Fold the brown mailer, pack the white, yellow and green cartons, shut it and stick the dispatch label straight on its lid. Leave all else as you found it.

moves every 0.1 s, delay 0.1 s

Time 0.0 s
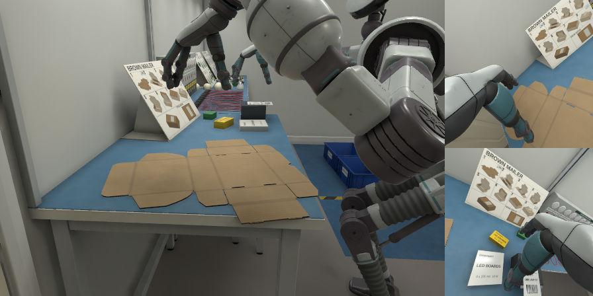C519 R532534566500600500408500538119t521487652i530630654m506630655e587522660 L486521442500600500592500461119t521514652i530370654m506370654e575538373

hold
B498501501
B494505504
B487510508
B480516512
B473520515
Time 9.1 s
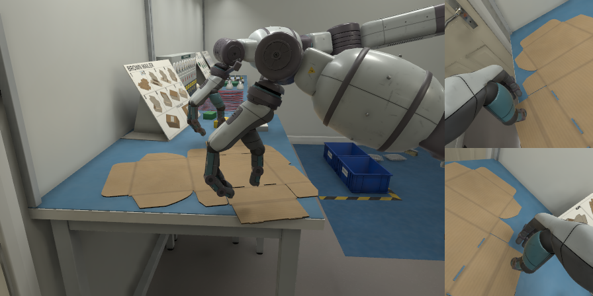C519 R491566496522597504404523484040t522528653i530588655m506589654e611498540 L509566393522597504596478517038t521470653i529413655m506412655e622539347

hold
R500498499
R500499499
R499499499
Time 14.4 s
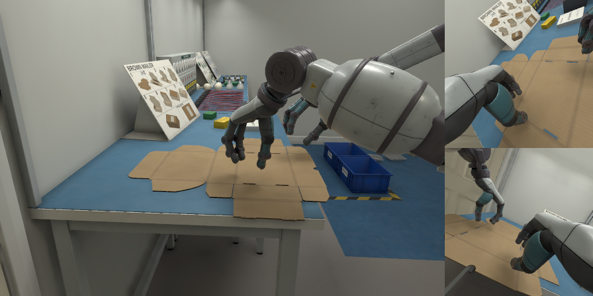C519 R563564465444581484417444505040t522528654i530589655m506588655e663534579 L517568430500600500567500426050t521477654i530407655m506407654e624544351

R528505479498498512500e516524491 L500520502
R512503490499499506500e507511496
L499499499500500500500
hold
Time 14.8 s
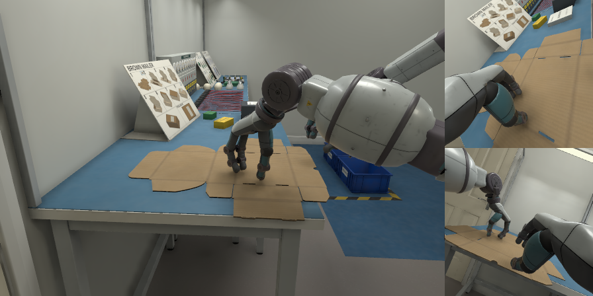C519 R572564457433572481426433506040t522528654i530589655m506588655e667540577 L517574431500600500565500424050t521477654i530407655m506407654e625545351

hold
hold
R500500501
R500502502
hold
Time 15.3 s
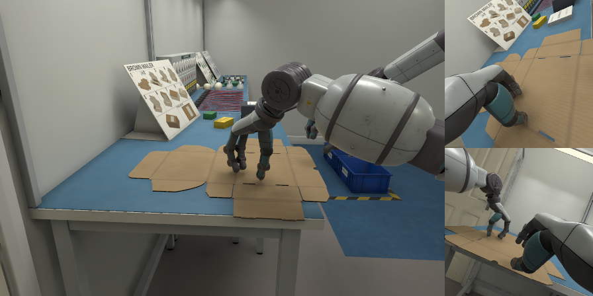C519 R572565458433572481426433506040t522528654i530589655m506588655e667540577 L518574431500600500565500424050t521477654i530407655m506407654e625545351

hold
hold
L500502500
L500506500
L500510500
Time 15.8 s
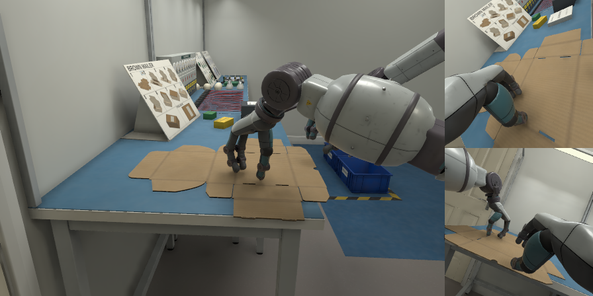C519 R572565458433572481426433506040t522528654i530589655m506588655e667540577 L518574431500600500565500424050t521477654i530407655m506407654e625545351

L500512500
L500512500
L501514500t501500500
hold
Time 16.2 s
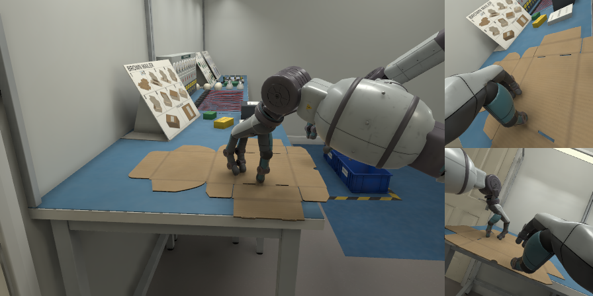C519 R572565458433572481426433506040t522528654i530589655m506588655e668540577 L517576431500600500565500424050t521478653i530407655m506407654e625546352

hold
R496520502500501499500 Lt501499500
R494538503500502499500e507512494 L501515500t502499500i500499500
R489544504e505513492 L501516500
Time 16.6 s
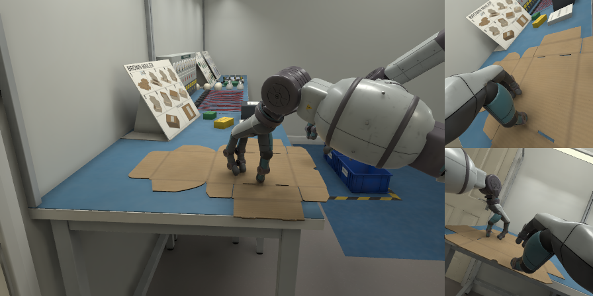C519 R572570458433572481426433506040t522528654i530589655m506588655e669543576 L517576431500600500565500424050t520478653i530407655m506407654e625546352

R482533504500501500500e499508492
R476515503e494502494 L500515500
R474497503500501499500e488495496
R476481503499501493500e481485502
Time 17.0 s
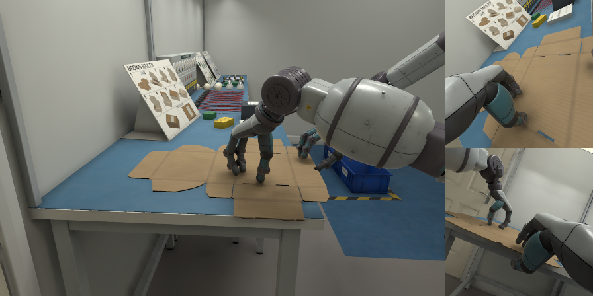C519 R565580460433572482426433508040t522528654i530589655m506588655e667544573 L517576431500600500565500424051t521478653i530407654m506407654e625546352

R481474502499500485500e475476505 Lt502498500
R481473502498500481500e472471505 Lt503498500
R479476502498500480500t500504499
R476482502498500479500t501506499
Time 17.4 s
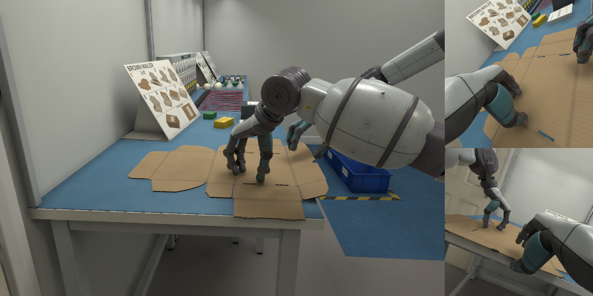C519 R558572461448583481415449509046t520522654i530589655m506588655e657534575 L517576431500600500565500424051t521478653i530407654m506407654e625546352

R474486502498500478500t502508499
R471491502498500478500t502509499 L501516500t501499500
R470495503499500480500t502510499e469474491 Lt501496500i500502500m500501500
R467498503499500484500t502510499e472478489 Lt500494500i500503500m500502500
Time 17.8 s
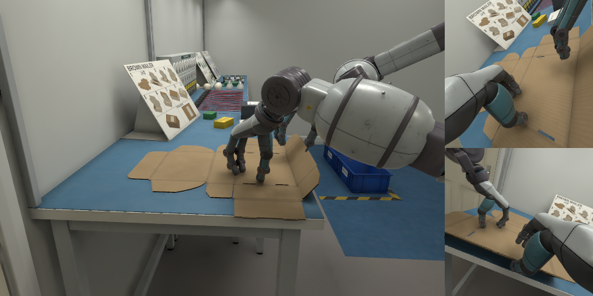C519 R550567461474594478404476510045t520523653i530589655m506588655e645525572 L517576431500600500565500424051t521477653i530406654m506407654e625546352

R465502504499500488500t502511499e477485488
R464510504499500493500t502511499e484494487 Li500504500
R466518504e489501487 Lt501496500
R471526504t501509499e494507488 Lt501497500i500503500
